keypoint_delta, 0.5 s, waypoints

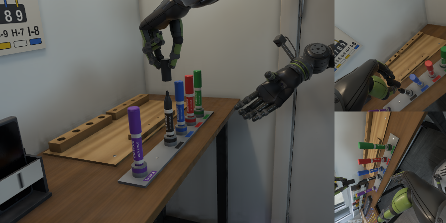R 199 202 743, -67 -8 -74, -49 79 37, 96, tips 15 -12 123, 21 106 124, 4 106 125, -13 107 122, -28 104 102. L -11 107 696, 0 100 0, 84 0 -54, 14, tips 15 -31 124, 24 -60 125, 6 -60 125, -10 -43 56, -22 -42 51. Camera 1045, -2 30 95, 100 6 0

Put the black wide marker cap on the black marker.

R500500500t500500500 L499512481491499506515499492t501483495i499507498m500509496r500500500l501501501
